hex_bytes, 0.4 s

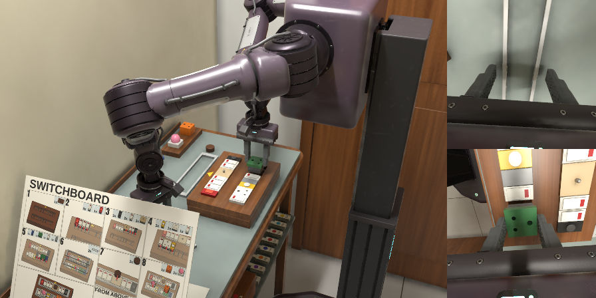R 90 820 1242, 0 100 0, -92 0 39, 44. L -189 879 1031, 1 100 0, -65 1 -76, 74. Base. Camera 935, -1 53 85, 100 1 0

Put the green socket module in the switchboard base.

80C7F5884800800800AFA800800800800800800547800800800
